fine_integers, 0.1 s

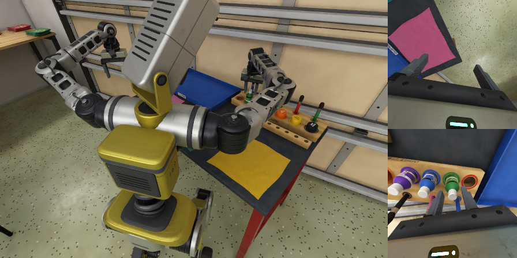R 615 -267 103, 14 -2 -99, 15 99 0, 42. L 426 385 222, 0 0 -100, -36 93 0, 110. Base. Camera -349 -238 648, 72 22 -66, 27 -96 -3
61541,-26704,10330,2254,29906,-190,4162,42570,38452,22222,-5800,30862,-38,11000,0,0,0

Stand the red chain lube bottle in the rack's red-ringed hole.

61484,-26785,11731,2258,29906,-189,4162,42570,38449,22224,-5798,30862,-37,11000,6,0,2
